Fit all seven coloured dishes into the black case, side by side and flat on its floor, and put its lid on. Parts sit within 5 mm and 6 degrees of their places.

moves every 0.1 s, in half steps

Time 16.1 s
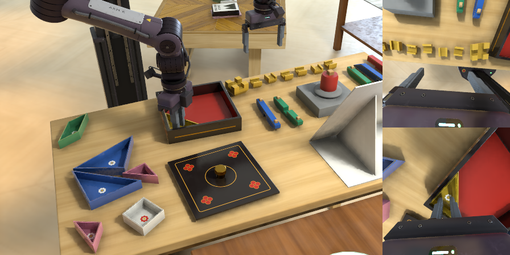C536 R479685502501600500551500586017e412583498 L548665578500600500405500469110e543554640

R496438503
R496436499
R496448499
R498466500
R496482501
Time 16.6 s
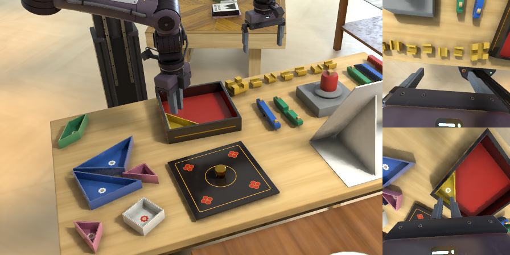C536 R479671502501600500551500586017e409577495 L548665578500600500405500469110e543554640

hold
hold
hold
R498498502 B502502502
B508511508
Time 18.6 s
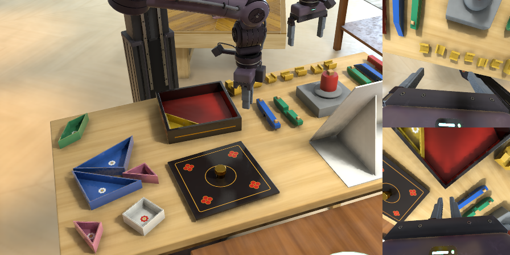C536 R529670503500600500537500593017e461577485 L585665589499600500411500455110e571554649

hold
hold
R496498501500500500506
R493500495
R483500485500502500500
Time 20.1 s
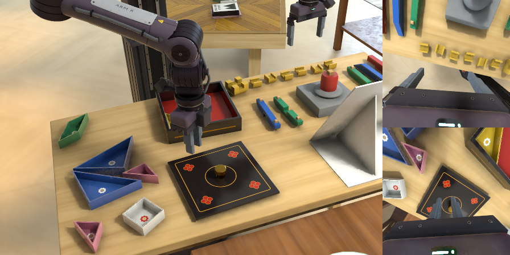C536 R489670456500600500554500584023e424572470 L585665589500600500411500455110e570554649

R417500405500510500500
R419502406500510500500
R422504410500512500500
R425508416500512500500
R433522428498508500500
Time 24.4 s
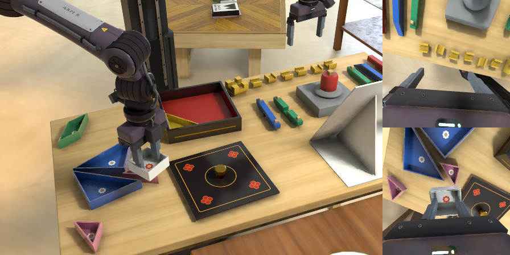C536 R465668447500600499563500578043e402568471 L585665589500600500411500455110e570554649

R520496628500494500500e492506503
R520498628502496500500e506510501
R524500626502496500500e520516499
R527502623502494500500e532520497
R525500622502494500500e542522497
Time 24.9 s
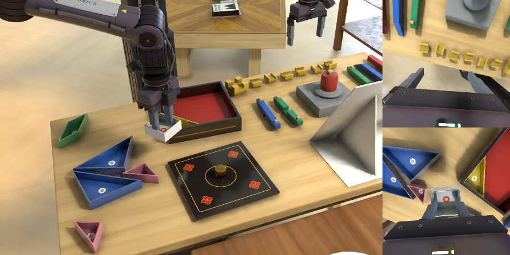C536 R472668482500600499559500581043e404572471 L585665589500600500411500455110e571554649

R522496618500494500500e556510492
R522494616e570504492
R519496612502496500500e578500495
R515504599502496500500e581500500
R512516579500496500500e570512506
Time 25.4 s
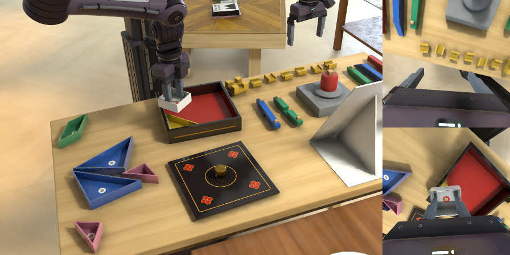C536 R478668512500600500555500583043e423573470 L585665589500600500411500455110e571554649

R508528557
R505538540
R502532522
R499520508
hold
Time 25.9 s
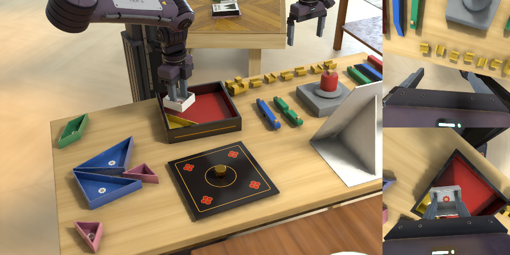C536 R479676522500600500554500584043e431580473 L585665589500600500411500455110e571554649

R498500502500498500500
hold
R498498500
hold
hold
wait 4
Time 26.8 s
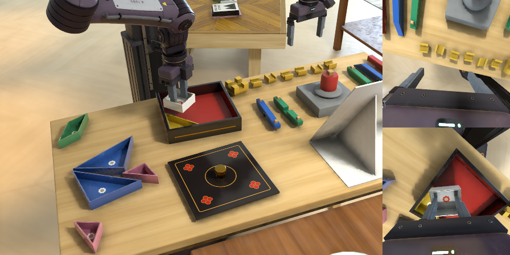C536 R480676522500600500554500584043e431580473 L585665589500600500411500455110e571554649

R500502500
R502506498500502500500
R502508498
R500508498
R500508498
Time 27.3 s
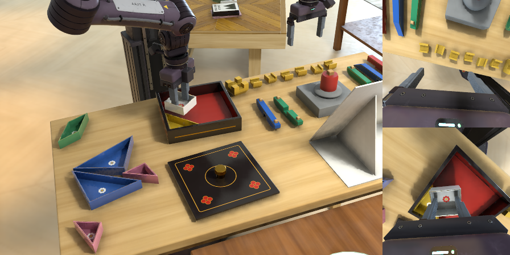C536 R480678521500600500554500584043e431581474 L585665589500600500411500455110e571554649

R498508500
R499508504
R498508502
R498510500
R498510500
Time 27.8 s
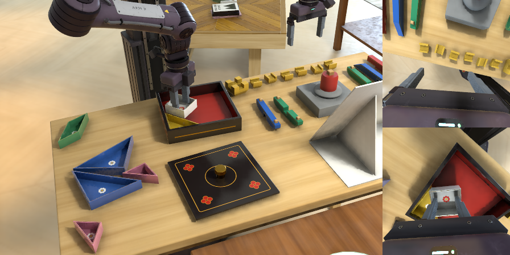C536 R481681521500600500555500584043e431583474 L585665589500600500411500455110e571554649

R496510501
R494510501
R494510501
R494510501
R494510501
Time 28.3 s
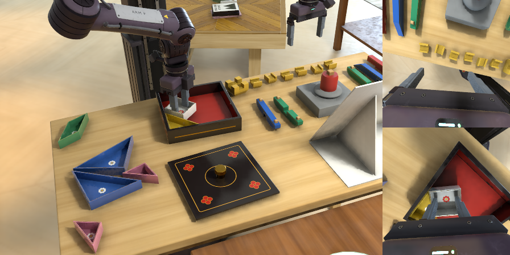C536 R480684521500600500554500584043e431584475 L585665589500600500411500455110e571554649

R496510501
R496510501
R496510501
R498510500
R500506500
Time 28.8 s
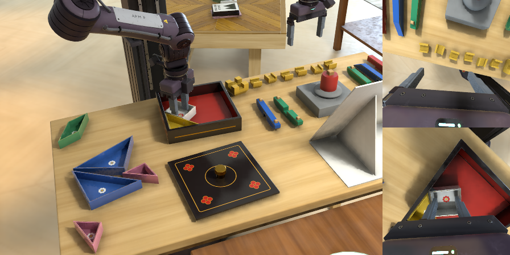C536 R479687521500600500554500584043e430586475 L585665589500600500411500455110e571554649

R500504502
hold
hold
R498504502500500500490
R498504502500500500490
R498504502500500500490
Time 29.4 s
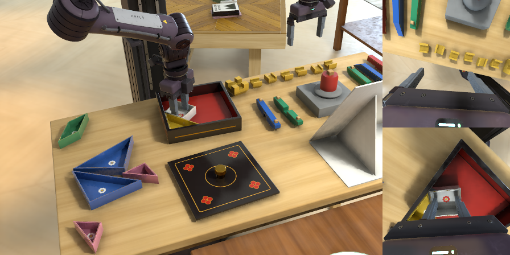C536 R480687521500600500554500584041e430586475 L585665589500600500411500455110e571554649

hold
R498500500500500500495
R498498500
hold
R498500500500500500505
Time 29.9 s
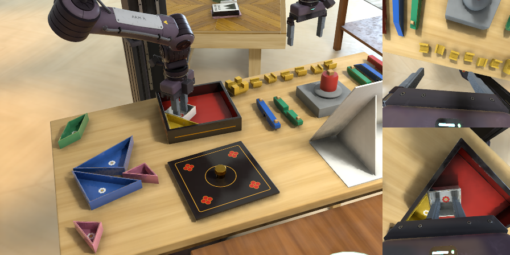C536 R480688521500600500554500584030e430586476 L585665589500600500411500455110e571554649

hold
hold
R496496503
R496488503
R496476501e501484492
R491456495500504500500e496474489
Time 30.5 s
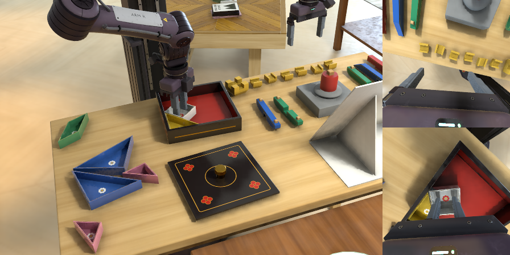C536 R479685522500600500554500584028e430585475 L585665589500600500411500455110e571554649

R482442489500508500500e479466483
R463444476500516500500e452464482
R441456464500524500500e424466485
R417474455500532500500e395468492
R401488454500538500472e371470504
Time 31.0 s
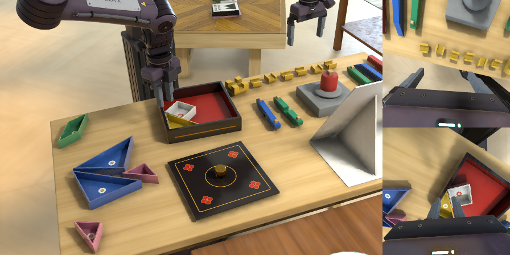C536 R467672514500600500569500572028e413575471 L585665589500600500411500455110e571554649

R390494460500542500500e358470523
R385496467500542500500e355466541
R386498475500542500500
R385500483500542500500
R379502494500542500500
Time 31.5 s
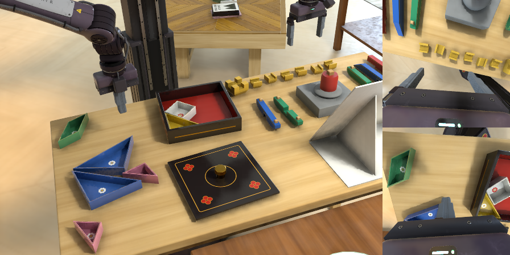C536 R436672505500600500592500539000e373566485 L585665589500600500411500455110e571554649

R379502503500542500500
R386502512500540500500
R397508516500538500500
R412524519500532500500
R426540519500524500500
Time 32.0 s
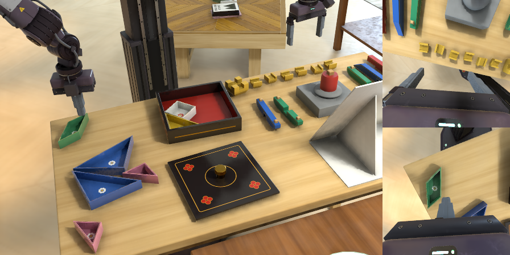C536 R407674508501600500600499504000e349556516 L584665589500600500411500455110e571554648

R446544513498516502500e499490504
R465542508498512500500
R482530503500506500500
R494516501500502500500
hold
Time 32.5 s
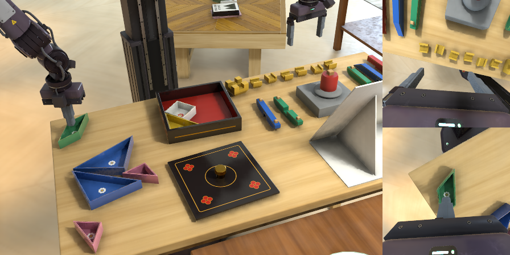C536 R399684509500600500600500494000e349555515 L585665588500600500411500455110e571554648

hold
R500500502
hold
hold
R498504502
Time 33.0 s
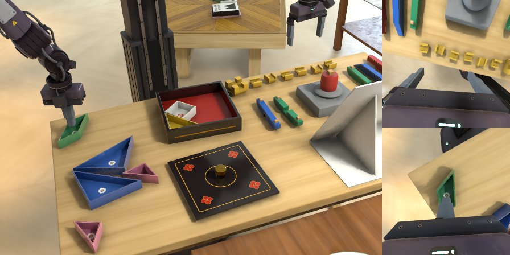C536 R399684509500600500600500494000e350556515 L585665588500600500411500455110e571554648

R499510504
R499512504
R500510502
R500510500
R500510500500502500500
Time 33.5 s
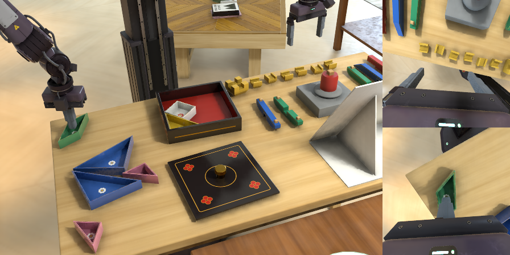C536 R399687510500600500600500494000e351557512 L585665589500600500411500455110e571554648

R500510500
R500510500
R498510502500500500527
R498508502
R500504502
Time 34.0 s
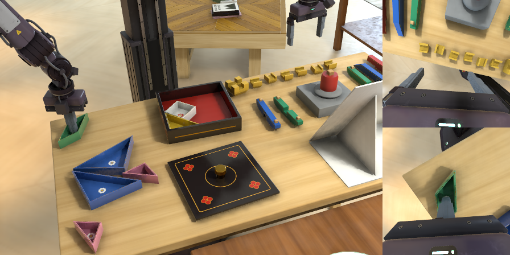C536 R399690510500600500600500494000e352559509 L585665588500600500411500455110e571554648

hold
hold
hold
hold
hold
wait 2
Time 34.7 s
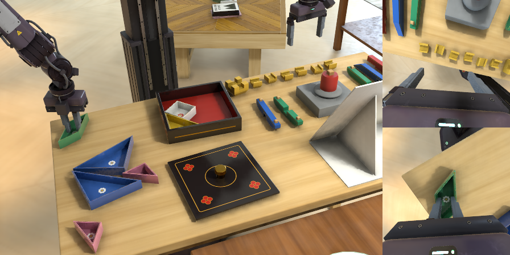C536 R399690510500600500600500494023e352559509 L585665588500600500411500455110e571554648

R498492500
R498480500
R502458498500498500500
R505438495500496500500e484466539
R522430488500488500500e491472530
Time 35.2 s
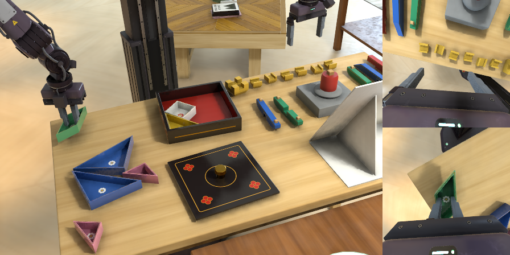C536 R400681509500600500600500495023e349554515 L584665588500600500411500455110e571554648

R543432480500476500500
R572448471500462500500
R596466469500452500500
R611482471500446500500
R614490478500442500500
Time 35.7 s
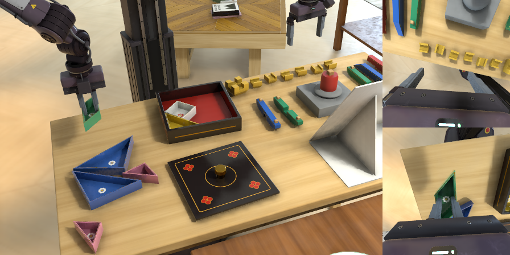C536 R421669502500600500595499532023e356561502 L584665589500600500411500455110e571554648

R613494485500440500500
R610494489500442500500
R608498493500442500500
R611500497498440500500
R614500501500440500500
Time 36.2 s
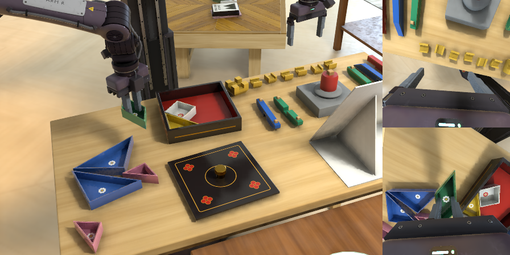C536 R452669499500600500562500578023e386574478 L585665589500600500411500455110e571554648

R616498502500442498500e632508453
R615498510500442498500e640490462
R613498519500442500500e644478473
R605498522500444500500e632480489
R595498524500448498500e612490505
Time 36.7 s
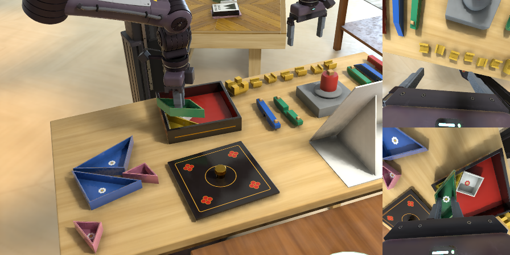C536 R484669502499600500511500599023e424572470 L585665589500600500411500455110e571554649

R582506526500456498500
R567516525500464498500
R548530520500474498500
R531536515500482498500
R515526507500490500500
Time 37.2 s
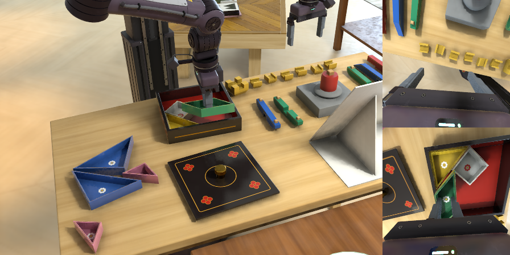C536 R501675508500600500480500598023e442576475 L585665589500600500411500455110e571554649

R505514503500496500500
hold
hold
hold
R498498500
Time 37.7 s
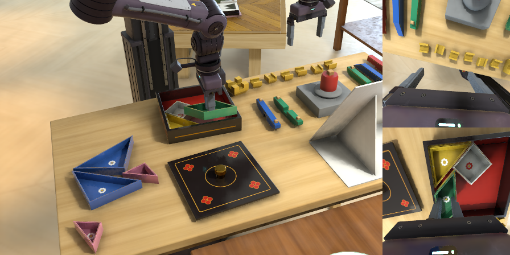C536 R502677508500600500478500598023e443577475 L585665589500600500411500455110e571554649

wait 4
R496500499
R495504497
R495506495
R495504497
R498506500
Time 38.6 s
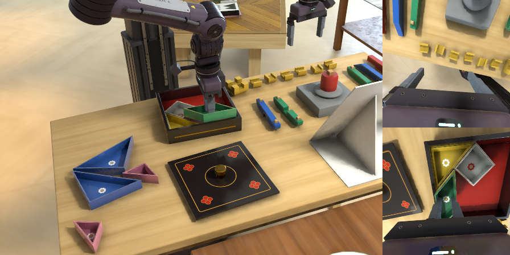C536 R502678507500600500478500598023e443577475 L585665589500600500411500455110e571554649

R500508500
R500508502
R500508502
R498508500
R496508501
